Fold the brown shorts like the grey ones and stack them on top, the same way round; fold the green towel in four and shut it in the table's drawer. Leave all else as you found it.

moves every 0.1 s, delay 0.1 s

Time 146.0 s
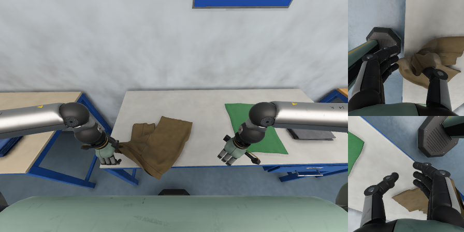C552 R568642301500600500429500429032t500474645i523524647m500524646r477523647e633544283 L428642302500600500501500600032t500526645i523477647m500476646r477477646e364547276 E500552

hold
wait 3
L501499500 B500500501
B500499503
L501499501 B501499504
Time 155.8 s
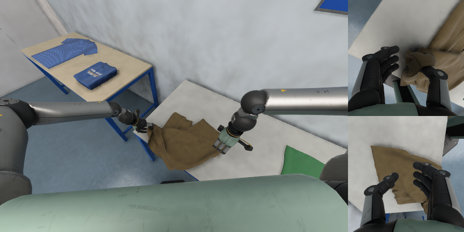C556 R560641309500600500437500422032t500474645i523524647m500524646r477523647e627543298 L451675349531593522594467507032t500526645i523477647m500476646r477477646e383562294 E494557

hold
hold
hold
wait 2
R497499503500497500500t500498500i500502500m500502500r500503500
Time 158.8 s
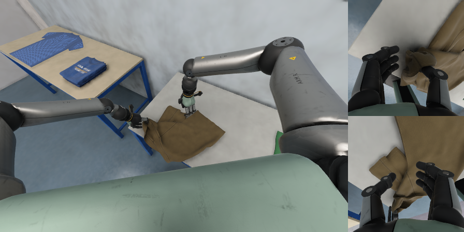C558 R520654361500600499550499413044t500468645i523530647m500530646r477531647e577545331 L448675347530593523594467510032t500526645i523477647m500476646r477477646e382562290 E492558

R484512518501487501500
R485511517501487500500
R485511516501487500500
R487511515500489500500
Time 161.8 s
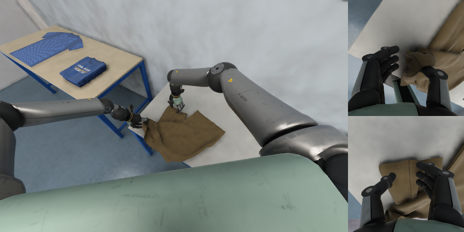C558 R504676381500600500585501447044t500468645i523530647m500530646r477531647e543563329 L448675347530593523594467510032t500526645i523477647m500476646r477477646e382562290 E492558

R501502499
R501503498
R501503498
R501503498
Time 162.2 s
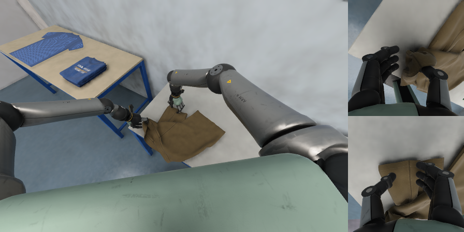C558 R504678381500600500585500447044t500468645i523530647m500530646r477531647e543564329 L448675347530593523594467510032t500526645i523477647m500476646r477477646e382562290 E492558

R501503499
R502503499
R501503498
R501503498
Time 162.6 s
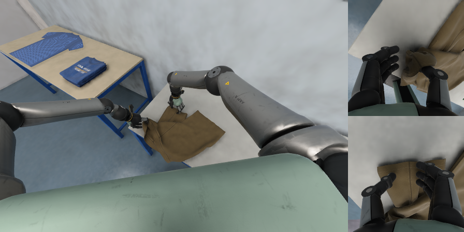C558 R504680381500600500585501447044t500468645i523530647m500530646r477531647e542565328 L448675347530593523594467510032t500526645i523477647m500476646r477477646e382562290 E492558

R501503498e494512496
R501503498
R502504498
R501503499 L501499499
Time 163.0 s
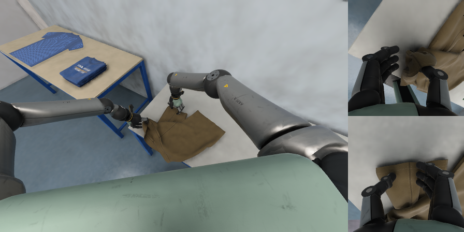C558 R504682381499600500585501447044t500468645i523530647m500530646r477531647e541568327 L448675347530593523594467510032t500526645i523477647m500476646r477477646e382562290 E492558

R501503498
R502503498
R502504498
hold
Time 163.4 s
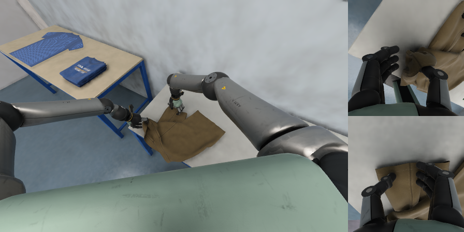C558 R504684381499600500585501447044t500468645i523530647m500530646r477530647e539570327 L448675347530593523594467510032t500526645i523477647m500476646r477477646e382562290 E492558

R501499498
hold
hold
R502499498
hold
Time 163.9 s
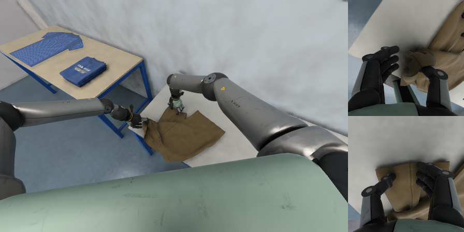C558 R504683381500600500585501447044t500468645i523530647m500530646r477531647e539570327 L448675347530593523594467510032t500526645i523477647m500476646r477477646e382562290 E492558

hold
Rr500499500
Rt500504500i500496500m500497500r500496500
R502500498t500505500i500495500m500495500r500495500
Rt500505500i500495500r500495500
R501500498t500505500i500495500m500495500r500495500
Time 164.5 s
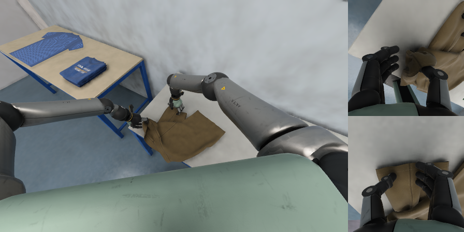C558 R504683381500600500585501447039t500471645i523527647m500528646r477528647e539570327 L448675347530593523594467510032t500526645i523477647m500476646r477477646e382562290 E492558

Rt500505500i500495500m500496500r500495500
R501501498t500505500i500495500m500496500r500495500
Rt500505500i500495500m500496500r500495500
Rt500505500i500495500m500496500r500495500
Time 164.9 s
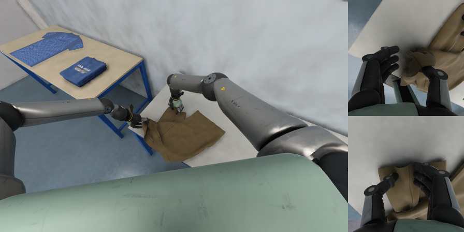C558 R504684381499600500585501447030t500475645i523521647m500523646r477523647e539570326 L448675347530593523594467510032t500526645i523477647m500476646r477477646e382562290 E492558

Rt500505500i500495500m500496500r500495500
Rt500505500i500495500m500496500r500494500
Rt500505500i500495500m500496501r500494500
Rt500505500i500495500m500496501r500494500
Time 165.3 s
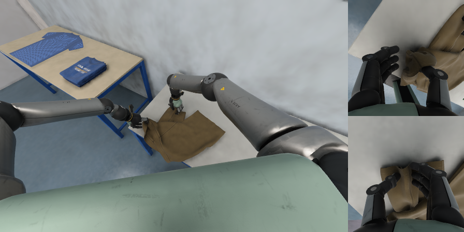C558 R504683381499600500585501447021t500480645i523516647m500519646r477519647e539570327 L448675347530593523594467510032t500526645i523477647m500476646r477477646e382562290 E492558

R502500497t500505500i500495500m500495500r500494500
Rt500506500i500494500m500494500r500493500
Rt500506499i500494499m500494499r500493499
Rt500502499i500494499m500494499r500493499
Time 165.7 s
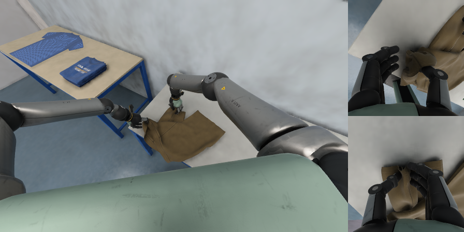C558 R504683381499600500585501447016t500482646i523511647m500516647r477514648e539570327 L448675347530593523594467510032t500526645i523477647m500476646r477477646e382562290 E492558

Ri500494500m500493499r500492499
hold
Ri500495500m500493499r500493499
Ri500494500m500493499r500492499
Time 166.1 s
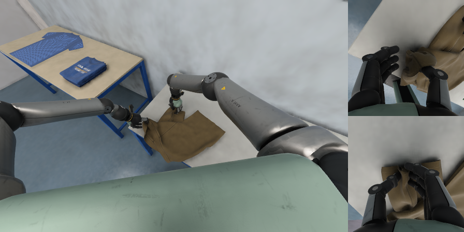C558 R504683381499600500585501447014t500481646i523505647m500513647r477509648e540570327 L448675347530593523594467510032t500526645i523477647m500476646r477477646e382562290 E492558

Rt500503499m500493499
R501500498t500503499m500498499r500492499
Rt500511496i500496497m500494497r500494497
Rt500522491i500491495m500488495r500489494
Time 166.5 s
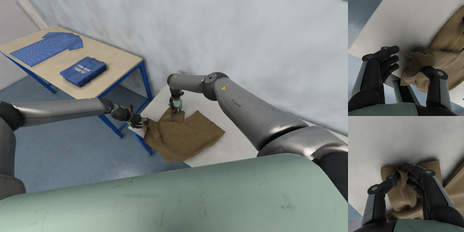C558 R504683381499600500585501447014t500480646i523501647m500511648r477505648e540570327 L448675347530593523594467510032t500526645i523477647m500476646r477477646e382562290 E492558

Rt500532484i500486492m500483492r500484491
Rt500531483i500487493m500482492r500485492
Rt500527485
hold
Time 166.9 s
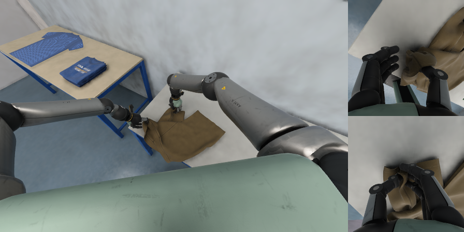C558 R504683381499600500585501447006t500486644i523496644m500510647r477502646e540570327 L448675347530593523594467510032t500526645i523477647m500476646r477477646e382562290 E492558

hold
R501496498
R501492498
R502489499m500482492
R502487500
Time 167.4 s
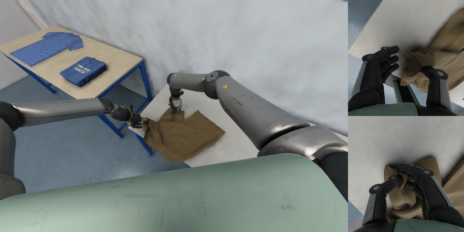C558 R504681381500600500585501447006t500486644i523495644m500510647r477501645e541568328 L448675347530593523594467510032t500526645i523477647m500476646r477477646e382562290 E492558

R501485500
R501485501
R502485502502501499500
R502486502505501499500
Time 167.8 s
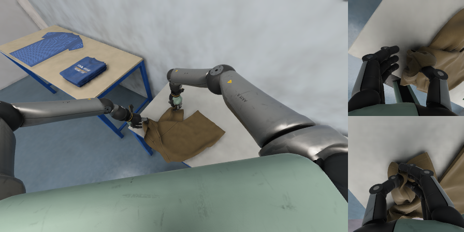C558 R504675382500600502584501446006t500486644i523495644m500510647r477501645e544563329 L448675347530593523594467510032t500526645i523477647m500476646r477477646e382562290 E492558

R502485505507501499500
R502487506506501499500
R501488507506501499500
R502490507506502499500
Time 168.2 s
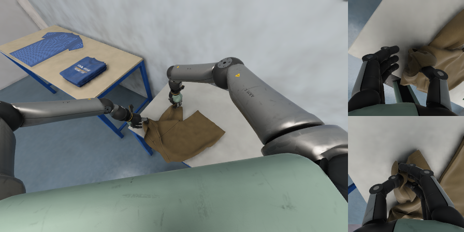C558 R504669385502599511584504445006t500487644i523495644m500510647r477501645e548558331 L448675347530593523594467510032t500526645i523477647m500476646r477477646e381562290 E492558

R502491507505501499500
R502493506504501499500
R501496502
hold
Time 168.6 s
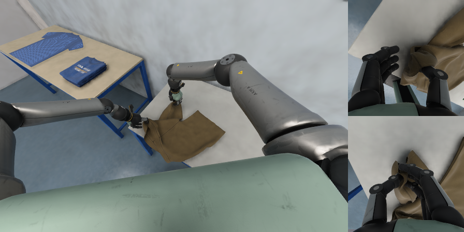C558 R505667388504598517583506444006t500487644i523494644m500510647r477501645e548557331 L448675347530593523594467510032t500526645i523477647m500476646r477477646e382562290 E492558

hold
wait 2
R502497502501500500500
R502495506503500500500
R503494508504500500500
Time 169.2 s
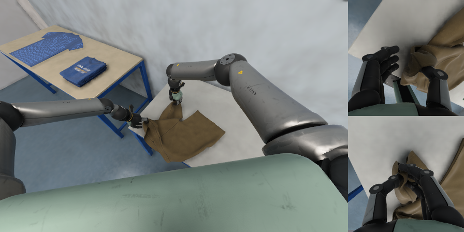C558 R505666390504598519583507444006t500487644i523494644m500510647r477501645e548556331 L448675347530593523594467510032t500526645i523477647m500476646r477477646e382562290 E492558

R503494509504501500500
R503494511505501500500
R503494512505501501500
R503494513506501501500
